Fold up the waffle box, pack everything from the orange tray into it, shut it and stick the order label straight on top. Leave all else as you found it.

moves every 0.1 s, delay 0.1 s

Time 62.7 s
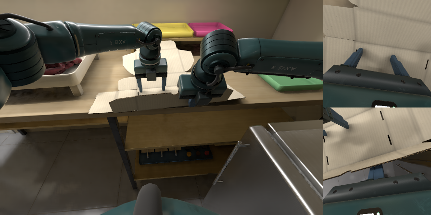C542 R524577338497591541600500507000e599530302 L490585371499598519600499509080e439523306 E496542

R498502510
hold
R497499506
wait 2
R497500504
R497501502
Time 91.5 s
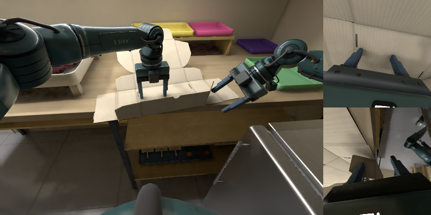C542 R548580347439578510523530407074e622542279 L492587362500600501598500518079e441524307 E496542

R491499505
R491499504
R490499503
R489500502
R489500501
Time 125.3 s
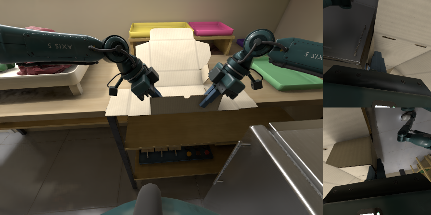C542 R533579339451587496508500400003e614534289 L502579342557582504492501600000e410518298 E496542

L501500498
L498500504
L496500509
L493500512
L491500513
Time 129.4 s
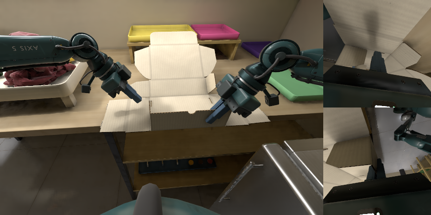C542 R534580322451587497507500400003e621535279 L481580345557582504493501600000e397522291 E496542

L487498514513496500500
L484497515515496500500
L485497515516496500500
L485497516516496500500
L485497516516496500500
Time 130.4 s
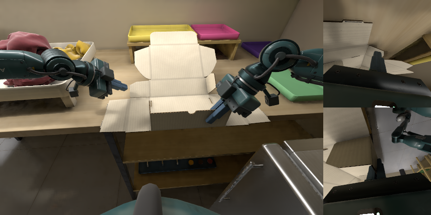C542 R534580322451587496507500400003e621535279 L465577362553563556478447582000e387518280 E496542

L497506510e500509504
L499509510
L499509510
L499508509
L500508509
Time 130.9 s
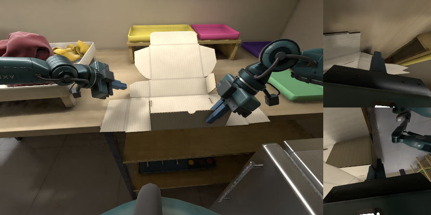C542 R534580322451587496507500400003e621535279 L464581368553562558478445580000e388523283 E496542

L503507506
L507505502
L508504501
L508504501
L505503500
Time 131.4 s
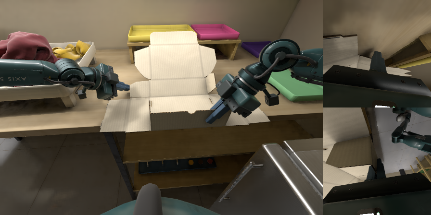C542 R534580322451587496507500400003e621535279 L468583370553562558478445580000e391523286 E496542

hold
hold
hold
hold
L502498498
L504495495
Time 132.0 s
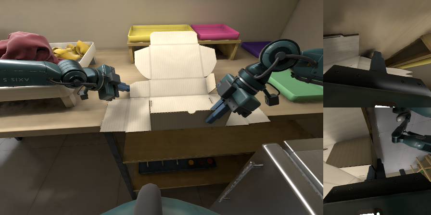C542 R534580322451587496507500400003e621535279 L468583369553562558478445580000e391523286 E496542

L506492493e497500497
L507491491
L508490490
L510488490500500500500
L512489491
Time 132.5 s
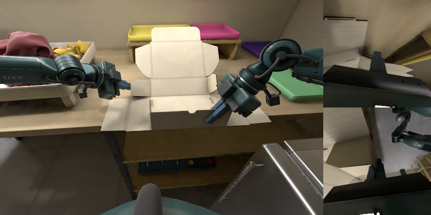C542 R534579322451587497506500400003e621535279 L471578365552562558477444580000e390521284 E496542

L514490491499502500500
L516492490
L517493490500503500500
L514494493500503500500
L511493495500503500500
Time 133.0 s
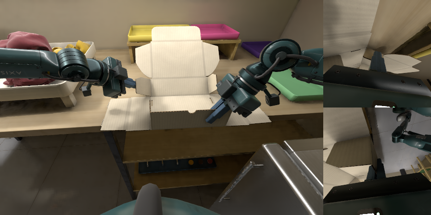C542 R534579322451587497506500400003e621535279 L479573360555563556480445581000e392518285 E496542

L511494496500503501500
L512495497
L512496498500502500500
L513497498500503500500
L514499498500505500500
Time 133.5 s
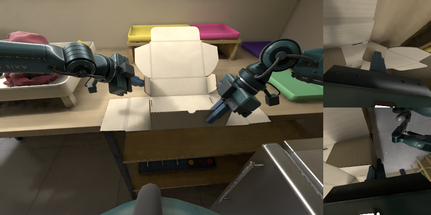C542 R534579322451587497507500400003e621535279 L485571358557563553485445582000e395516287 E496542

L515500499500507500500
L515502500500508500500
L515504501500509500500
L514507502500510500500
L513508502500510500500
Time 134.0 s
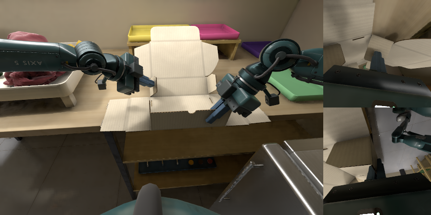C542 R534579322451587497507500400003e621535279 L493572358564563543498445583000e398521292 E496542

L512509503500510500500
L511510505500510500500
L508509505500510500500
L505507505500510500500
L504507505500507501500
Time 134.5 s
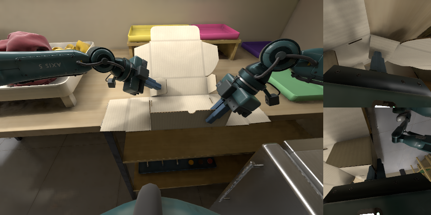C542 R534579322451587497507500400003e621535279 L498576360571563532512445583000e401531296 E496542

L504508505500504501500
L504508505
L503508505
L502506504
L501504504
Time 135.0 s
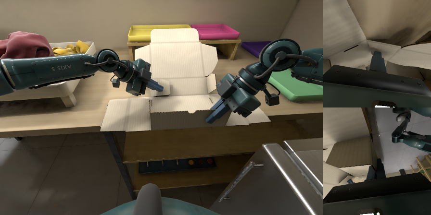C542 R534579322451587497507500400003e621535279 L500580363572564528517445582000e404537299 E496542

L501503503
L501503502
hold
hold
hold
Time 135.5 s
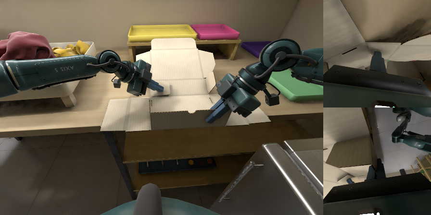C542 R534579322451587497507500400003e621535279 L500581364572564528517445582000e405538299 E496542

L499497497
L498493495
L497491494
L496491494
L496491494500495500500
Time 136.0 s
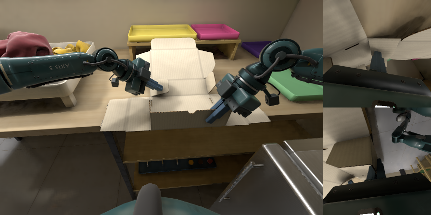C542 R534579322451587497507500400003e621535279 L499578361572564528517445582000e403535297 E496542

L494491494500490499500e493476492
L492490493500488499500
L489489494500488499500
L486490496500488500500
L484492497500488500500
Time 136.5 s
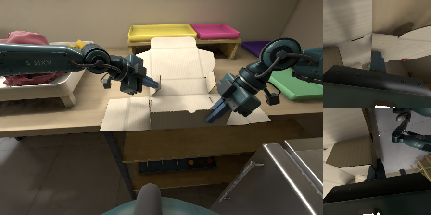C542 R534579322451587497507500400003e621535279 L494572358565563543499445583000e399520292 E496542

L482493498500487500500
L480496500500488500500
L481499503500492499500
L481502505499495499500
L482504506499496500500
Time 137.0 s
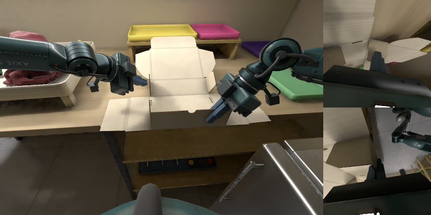C542 R534579322451587496507500400003e621535279 L483571359557563554484445582000e395514286 E496542

L484504506500498501500
L491500504500504504500
L498496501500510507514
L502494498499512509507e502502504
L501493498499513509505
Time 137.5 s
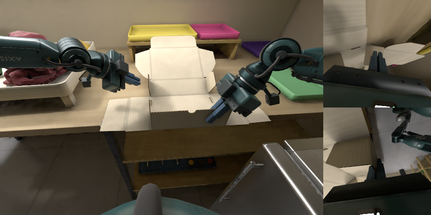C542 R534579322451587496507500400003e621535279 L479571361556567549494444583007e393516285 E496542

L501493498499514509500
L501494499499513509505
L502493499500513509500
L502493498500513509500
L501493498499513509500
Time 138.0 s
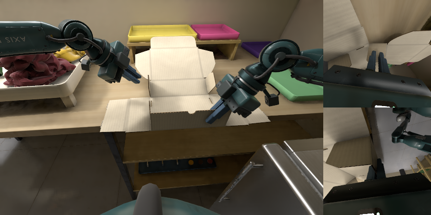C542 R534580322451587496507500400003e621535279 L480567360554577534524447581009e396518289 E496542

L501493499499513508504
L501493499499513509500
L501493499499513509500
L501493498499513509500
L501494499500513509505
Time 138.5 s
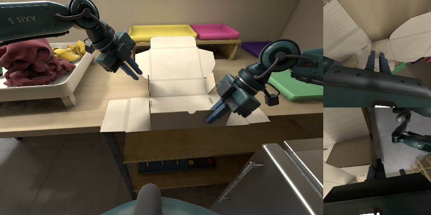C542 R534580322451587496507500400003e621535279 L480563359546587519555456571013e404516293 E496542

L503495501500513509500
L505497502499513509503
L506499502499513509500e524494509
L505500502499513509503
L505499502499513509500
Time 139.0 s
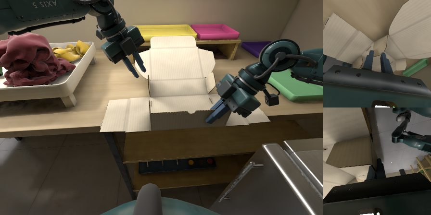C542 R534580322451587496507500400003e621535279 L483561359534594507578468554024e415514298 E496542

L506499503500513509503
L506499503500513509500
L505499502499513509503
L505499502499513508500
L506499502500513509503
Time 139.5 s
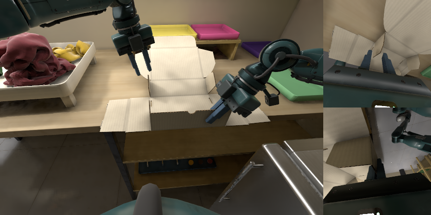C542 R534580322451587496507500400003e621535279 L486560361519598500593483533030e429514302 E496542

L506499502500512509500
L505499502499512509503
L505500503499513509500
L505499502500513508500
L503499501500507505500
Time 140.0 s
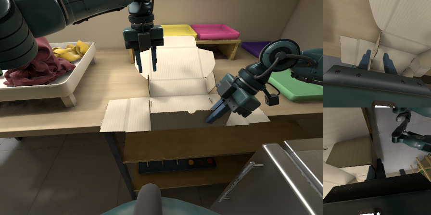C542 R534580322451587496507500400003e621535279 L489560362502600496600499509036e444514303 E496542

L501500501500502502500
hold
L500500500
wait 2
L500506501499500500497
L500512502497500500494
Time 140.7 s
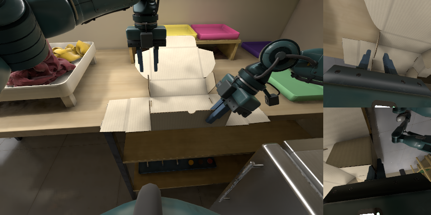C542 R534580322451587496507500400003e621535279 L489560362500600496600501507035e446515303 E496542

L501515503496500500500
L501515502497500500500
L501512501498500500500
L501509500499500500496
L501507500
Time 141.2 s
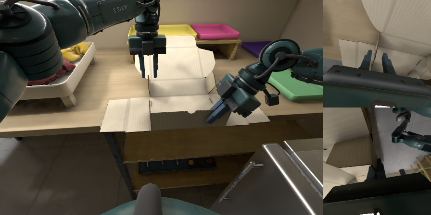C542 R534580322451587496507500400003e621535279 L489567363500600491600501507030e449520305 E496542

L500508500
L501508500
L501507499500500500484
L502504499
L502501500
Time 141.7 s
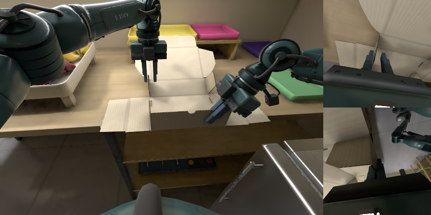C542 R534580322451587496507500400003e621535279 L490571363500600491600501507017e448521305 E496542

hold
hold
L500500500500500500490
hold
L501500500500500499500
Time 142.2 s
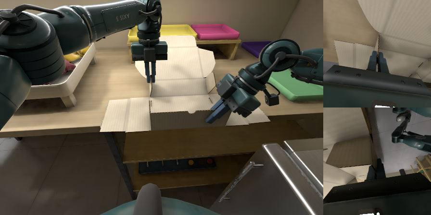C542 R534580322451587496507500400003e621535279 L490571363499600491600501507004e449521305 E496542

hold
hold
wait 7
L502500497506500500500
L502500494511500500500
L502500492512500500500
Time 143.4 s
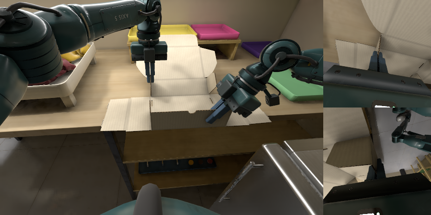C542 R534579322451587497506500400003e621535279 L490571362498600498600502508002e442518304 E496542

L502500492512500500500e477482492
L502501492512501500500
L501501492512501500500
L501501493512500500500
L501501493512500500500
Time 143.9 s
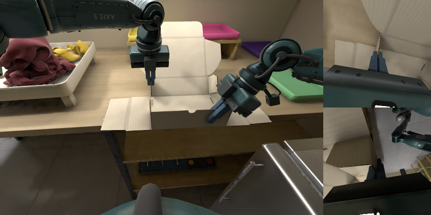C542 R534579322451587497506500400003e621535279 L490571358497597523600501508002e431509300 E496542

L502502492512501500500
L502502492512501500500
L502502492511501500500
L502502493511500500500
L502502493512500500500e501487493
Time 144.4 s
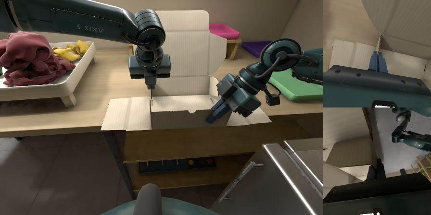C542 R534579322451587496506499400003e621535279 L491572354496590544600501508002e428503297 E496542

L501503494513501501500
L501503494512501501500
L501503494512501501500
L501503495511500501500
L501503496509500501500
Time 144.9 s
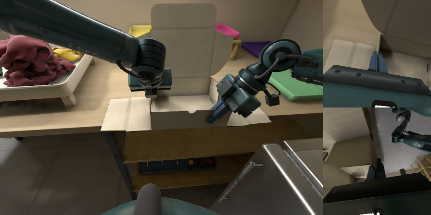C542 R534580322451587496506499400003e621535279 L491574350494575566600501508002e431498294 E496542

L501502497508501501500
L501502497507501500500
L501501498504501500500
hold
hold
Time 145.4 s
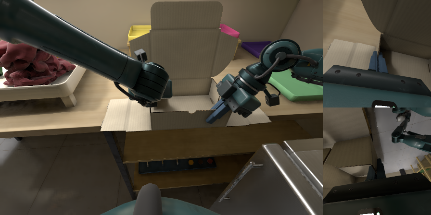C542 R534580322451587496507499400003e621535279 L491575349494567574600500508002e433498294 E496542

L502500500503500500500
L502501498506500501500
L502502498506501501500
L502502498506501500500
L502502498505501500500
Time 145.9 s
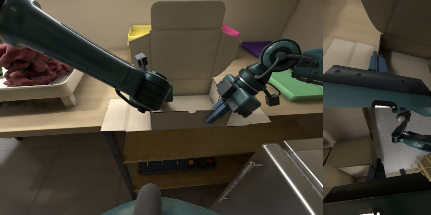C542 R534580322451587496506499400003e621535279 L491576348493561579600500508002e435498294 E496542

L502501499505501501500
hold
L502501500502501500500
hold
L501502500
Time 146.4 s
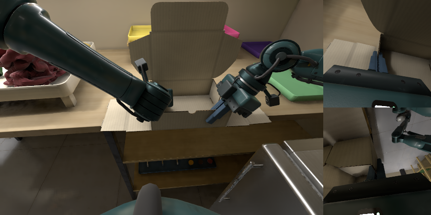C542 R534580322451587497506500400003e621535279 L491577348493557582600500508002e436499295 E496542

hold
hold
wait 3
R499500500501499500515
R499500499501499500523
R500500498
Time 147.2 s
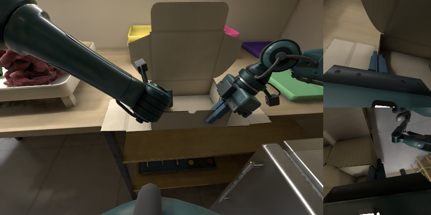C542 R534580322451587497507500400010e621535279 L491577347494557582600500508002e436499295 E496542

R500500497500500500526
R500500496
R500500496500500500514
hold
R501500499
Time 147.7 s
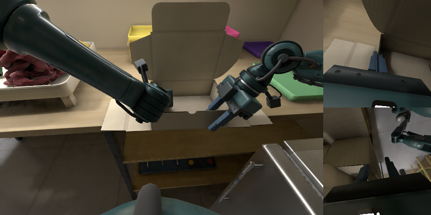C542 R534580320451587497507500400046e622535278 L491577347494557582600500507002e436499295 E496542

hold
R500500500
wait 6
R501499499
hold
R500500500
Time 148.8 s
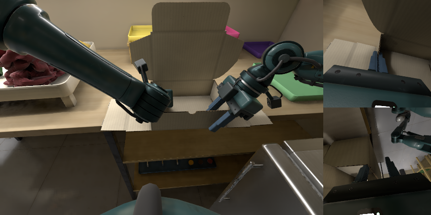C542 R534579320451587497507500400046e622535278 L491577347494557582600500507002e436499295 E496542

hold
R501499500
R505491501
R509483501
R511480501
R512480501
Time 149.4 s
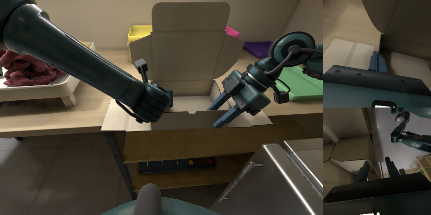C542 R537573320451587497507500400046e623534276 L491577347494557582600500507002e436499295 E496542

R512480501
R512482501500499499505
R513489500504494496500
R515497498508490493500
R516501497509488492500
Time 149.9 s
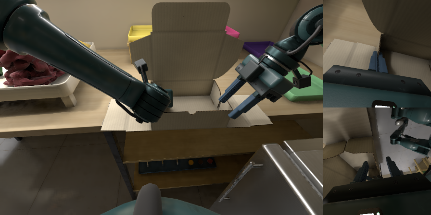C542 R544566320454589498513504401051e624533273 L491577347494557582600500507002e436499295 E496542

R515501497509488492500
R515501497510488492500
R515502497510488491505
R515502497510488491500
R515501497510488492500
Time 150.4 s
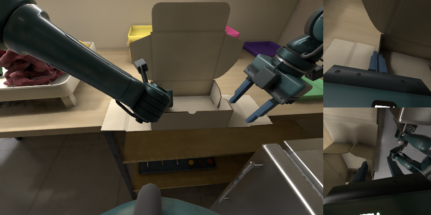C542 R552567318469595506537518409056e626533270 L491577347494557582600500507002e436499295 E496542

R516501496509489492500
R515501497509489491505
R515501497510488491500
R515501497510488492500
R516501497509488492500
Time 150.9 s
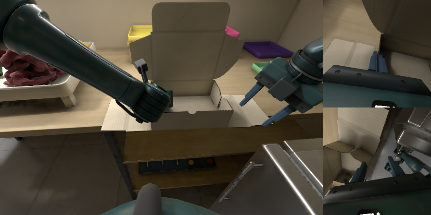C542 R561567316482596520561527426061e629535262 L491577347494557582600500507002e436499295 E496542

R516501497509488491505
R515501496510488492500
R515502497510489492500
R515506500509489492500
R515510502509489492500
